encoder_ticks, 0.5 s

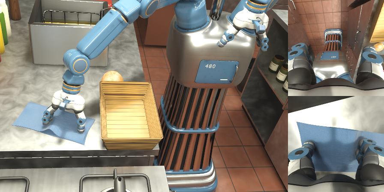R joints 35 65 -33 52 36 36 39, 498 -652 29, 30 -17 -94, -31 -95 7, 97, tips 0 -60 119, 15 60 119, -15 60 120. L joints -49 39 -18 84 -6 69 126, 441 -78 338, 0 0 -100, 0 -100 0, 115, tips 0 72 116, 15 -71 117, -15 -71 117. Torso joints 319. Camera 1312 -578 825, -76 17 -63, 12 98 12
2447,2787,1670,2640,2462,2453,2490,97,0,-60,119,15,60,119,-15,60,120,1494,2497,1841,3007,1984,2833,3480,115,0,72,116,15,-71,117,-15,-71,117,319

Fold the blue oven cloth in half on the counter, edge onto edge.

2450,2795,1670,2631,2462,2454,2492,106,0,-66,115,15,64,117,-15,64,117,1494,2498,1842,3006,1985,2834,3480,115,0,72,116,15,-71,117,-15,-71,117,319
